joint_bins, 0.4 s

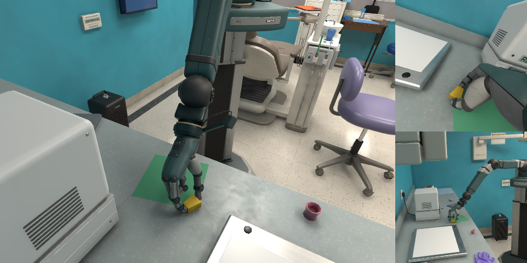R joints 31 76 63 -2 35, 713 -353 18, 33 21 -92, 53 -85 0, 17, tips 15 25 124, 15 69 125, 6 44 69. Torso joints 802. Camera 1051 -454 450, -78 25 -58, 28 96 4

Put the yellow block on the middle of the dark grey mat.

129 117 138 129 128 6 128 128 128 128 128 128 128 128 125 128
